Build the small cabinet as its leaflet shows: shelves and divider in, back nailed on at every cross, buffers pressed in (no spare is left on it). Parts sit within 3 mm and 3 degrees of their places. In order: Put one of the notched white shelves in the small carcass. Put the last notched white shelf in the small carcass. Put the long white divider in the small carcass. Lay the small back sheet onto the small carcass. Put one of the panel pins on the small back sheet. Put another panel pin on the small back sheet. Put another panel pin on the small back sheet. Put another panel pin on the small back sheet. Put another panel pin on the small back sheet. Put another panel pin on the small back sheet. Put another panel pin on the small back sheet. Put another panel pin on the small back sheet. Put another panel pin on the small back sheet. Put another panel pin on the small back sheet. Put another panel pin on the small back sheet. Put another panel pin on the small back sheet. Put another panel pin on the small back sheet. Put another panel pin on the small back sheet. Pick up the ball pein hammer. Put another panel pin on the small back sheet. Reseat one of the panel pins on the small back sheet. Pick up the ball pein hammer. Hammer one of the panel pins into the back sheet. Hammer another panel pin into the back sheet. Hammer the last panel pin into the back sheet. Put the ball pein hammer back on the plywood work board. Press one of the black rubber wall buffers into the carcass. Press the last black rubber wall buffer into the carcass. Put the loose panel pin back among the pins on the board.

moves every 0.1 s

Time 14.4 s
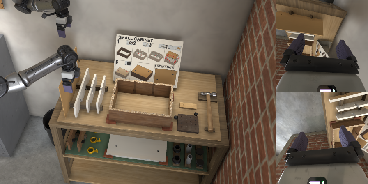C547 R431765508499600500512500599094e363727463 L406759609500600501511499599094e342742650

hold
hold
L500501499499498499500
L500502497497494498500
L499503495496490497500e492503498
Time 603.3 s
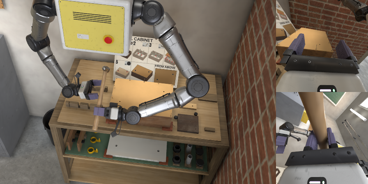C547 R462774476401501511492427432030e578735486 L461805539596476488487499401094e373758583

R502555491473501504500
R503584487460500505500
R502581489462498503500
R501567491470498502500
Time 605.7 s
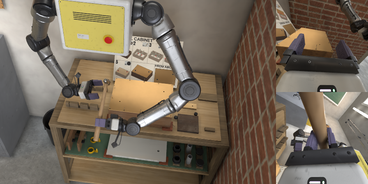C547 R463791473401502510492424435030e570744489 L461805539596476488487499401094e373758583

R500497501496501502500
R500535495470501504500
R501560491451500505500
R501568490446499505500
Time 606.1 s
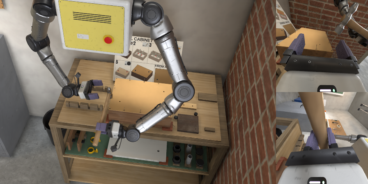C547 R463806472401500512498402481030e565750492 L461805539596476488487499401094e373758583

R501557491456499505500
R502511493496499500500
R504465497528499495500
R502436505550499493500
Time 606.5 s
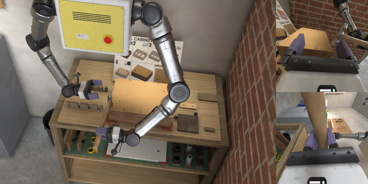C547 R464806470401500511497403475030e560753493 L461805539596476488487500401094e373758583

R496431514557499494500
R495453514541500496500
R498483506515501499500
R501523497481501502500
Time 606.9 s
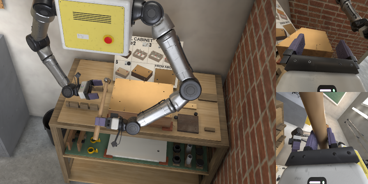C547 R463792473401500512492422437030e571743488 L461805539596476488487500401094e373758583

R501552492456500505500
R501567491445499506500
R502565491448498506500
R503531492478498502500
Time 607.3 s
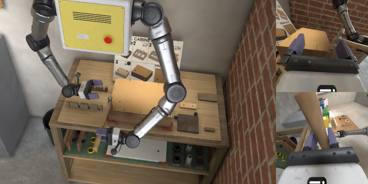C547 R463816470401498511502400502036e556756496 L461805539596476488487500401094e373758583

R504483496515499496500
R504463500536500494500
R502486502535500495500
R496508504525500498500
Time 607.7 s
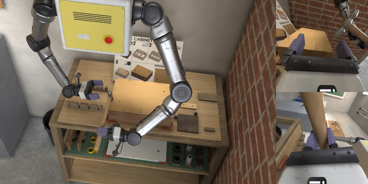C547 R464809470401501511495408461030e561752492 L462805539596476488487499401094e373758583

R495511504512500500500
hold
hold
R500499499
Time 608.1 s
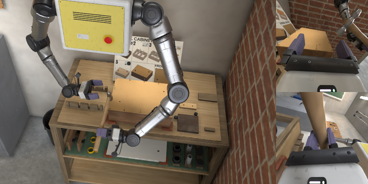C547 R463811470401500511495410458030e559753493 L461805539596476488487500401094e373758583

hold
hold
hold
R499469504511500498500e523487498
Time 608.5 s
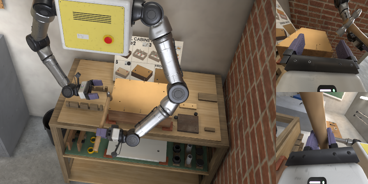C547 R463811470401500511495410458030e559753492 L461805539596476488487500401094e373758583

R497438509520500497500
R498423511523500498500
R500472505498501501500
R500535497465502505500
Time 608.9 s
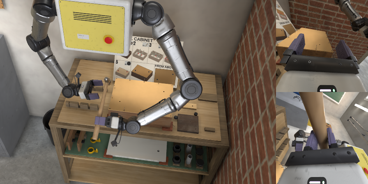C547 R462790473401501510493418443030e572744490 L462805539596476488487499401094e373758583

R501572493449501506500
R501571493452499505500
R503552493466498503500
R504506494499499499500
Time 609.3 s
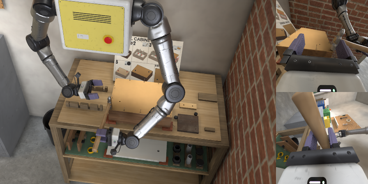C547 R463815470401499512501400501035e554757497 L461805539596476488487499401094e373758583

R505463498523499496500
R503432503543500494500
R495420513554500494500
R493458513530500497500
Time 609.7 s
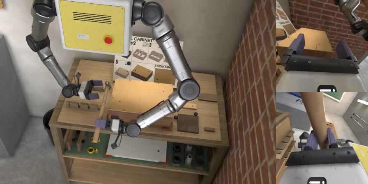C547 R463794472401501511494413451030e570746491 L461805539596476488487499401094e373758583

R497523503484500502500
R502568494453501505500
R502572492450500506500
R502559491461499504500
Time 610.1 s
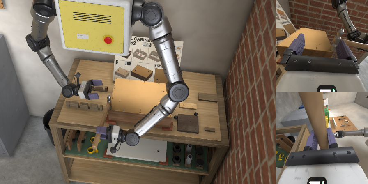C547 R463813471401499512501400498032e559755497 L461805539596476488487500401094e373758583

R503517494492499500500
R505473498517499497500
R505440502538499495500
R498425510550500494500
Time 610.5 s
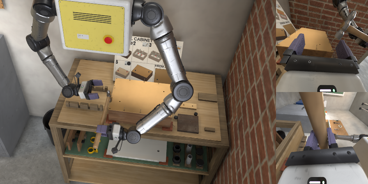C547 R464801470401501511496406466030e563752495 L461805539596476488487500401094e373758583

R492438515542500496500
R495498508501500500500
R500554497462501504500
R502573492449501506500
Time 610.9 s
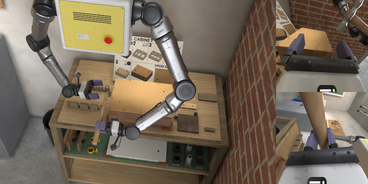C547 R462805472401500512497402478030e566750494 L461805539596476488487500401094e373758583

R501565491455499505500
R503537492477498502500
R504492495506499498500
R505453499531500496500
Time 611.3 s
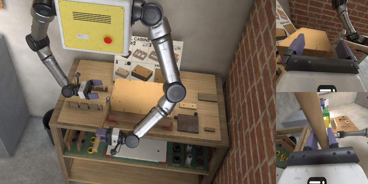C547 R463812470401500511499401490030e556757497 L461805539596476488487500401094e373758583

R502429506546500495500
R495423515553500495500
R494472512520500498500
R498535499475500503500
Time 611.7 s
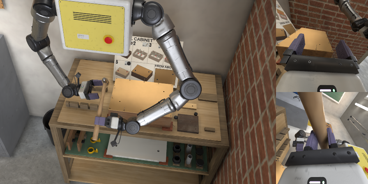C547 R462794473401501511494414450030e571745491 L462805539596476488487499401094e373758583

R501571492450501505500
R501569491452500505500
R502554490464499504500
R503510493496499500500
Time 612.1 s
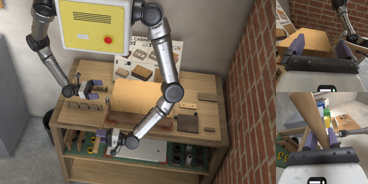C547 R462816470401499512501400500036e553758498 L461805539596476488487500401094e373758583

R505467497519499497500
R504437501539499495500
R497425511550500495500
R492443517539501496500
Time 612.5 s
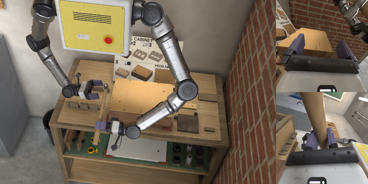C547 R462793472401500511494415448030e568748493 L461805539596476488487499401094e373758583

R497504508498501500500
R503557496461500504500
R503573492449500506500
R501564490455499505500
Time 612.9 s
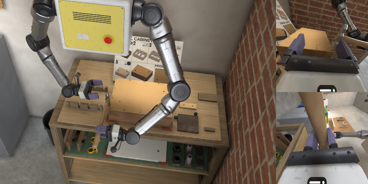C547 R463812471401500512500400496030e561755497 L461805539596476488487500401094e373758583

R502534492479499502500
R504490496508499498500
R505458499530499496500
R503473501534500496500e522486493
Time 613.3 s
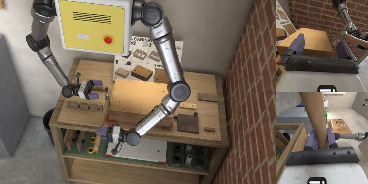C547 R464807470401501510497403476030e560754496 L461805539596476488487500401094e373758583

R497504503530500498500
R494518505518500499500
hold
hold
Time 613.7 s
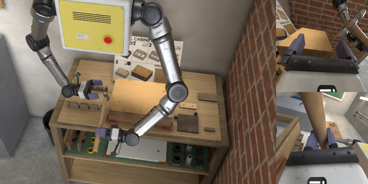C547 R462812471401500511495410458030e558755496 L461805539596476488487500401094e373758583

hold
hold
R499500500
hold
hold
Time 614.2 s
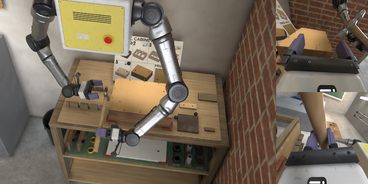C547 R463812471401500511495410458030e558755496 L461805539596476488487500401094e373758583

hold
R500499500
Re505502498 L500499500e497503502
R500498500e509505497 Le494507504
Re512508497 Le492509505
R500498500503501500500e512509497 Le491510505
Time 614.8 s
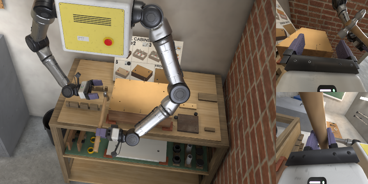C547 R463812471401500510495410458030e561757495 L461805539596476488487500401094e371760585

Re512510496 Le490512504
Re513511496 Le489513505
R500499500502500500500e513511496 Le490514505
Re512512496 Le490514504
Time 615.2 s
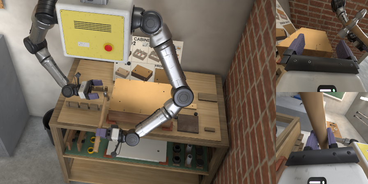C547 R463811471401501511495410457030e566761494 L461805539596476488488499401094e367766587

Re511511496 Le491513503
Re510510497 L500500500e492512503
Re508508497 Le494511503
R500500500e506507497 L500501500e495509502
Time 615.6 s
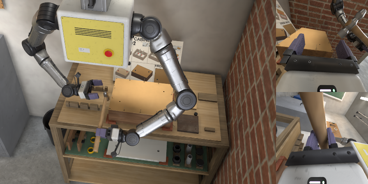C547 R463811471401501511495410457030e570766493 L461805539596476488488500401094e364771588

hold
R500500500
hold
hold
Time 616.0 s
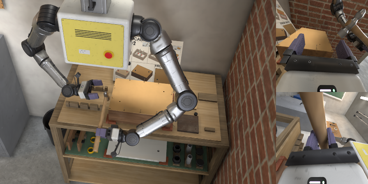C547 R463812471401500511495410457030e571767492 L461805539596476488487500401094e363772588

hold
R503496500499500500500 L499499496504499500500
R506491500495500501500 L499499492508499500496e492502490
R510486500492500501500 L499498486512499501500
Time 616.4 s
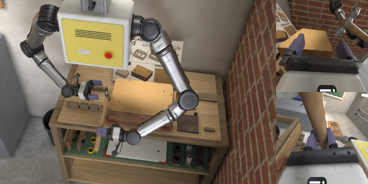C547 R464810471401500511495408462030e572766493 L461805538596477488488505401094e362772586

R512483500490500501500 L499497483515499501492
R513482500488500501500 L498496482517499501500
R513482500488500502500 L499497482517500500489
R513482500489500502500 L498497482517500500500
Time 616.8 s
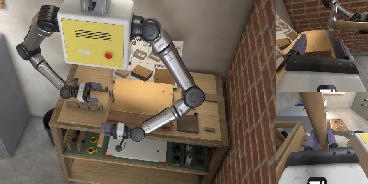C547 R469802471401500511498401483030e579762495 L460803530597481483489530405083e358773581

R513483500489500502500 L498497482517499501496
R510486501491500501500 L498497482517499501500
R506489500495500501500 L498497481517499501496
R503494500499500500500 L497498482517499501500
